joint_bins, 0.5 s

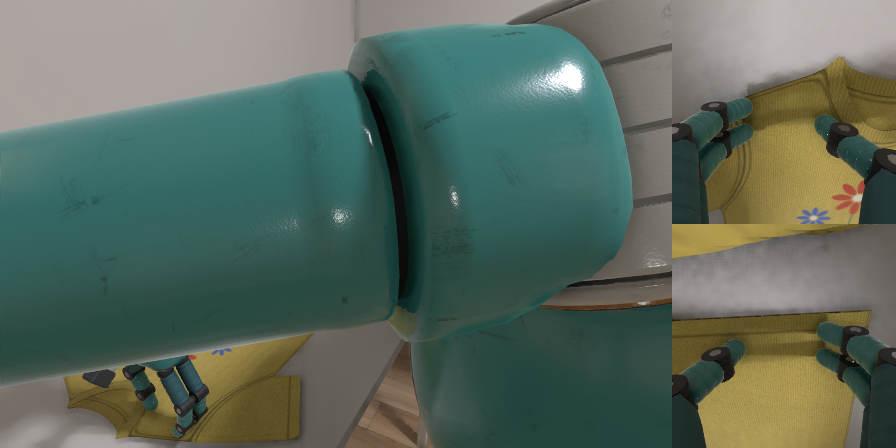R joints 73 57 -84 102 -101 70 62, 428 -204 804, 0 0 -100, -100 0 0, 57, tips 0 -40 146, 12 34 147, -12 34 147. L joints 76 53 -86 102 -101 70 67, 426 172 804, 0 0 -100, 100 0 0, 49, tips 0 33 146, 12 -33 147, -12 -33 147. Torso joints 486. Base. Camera 35 423 1229, 44 -82 -37, -88 -47 -1

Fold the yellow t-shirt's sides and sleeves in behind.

127 128 128 128 127 127 128 100 128 130 128 128 127 128 128 127 128 127 127 128 127 127 127 128 100 128 128 128 128 128 128 128 128 128 128 128 128 128
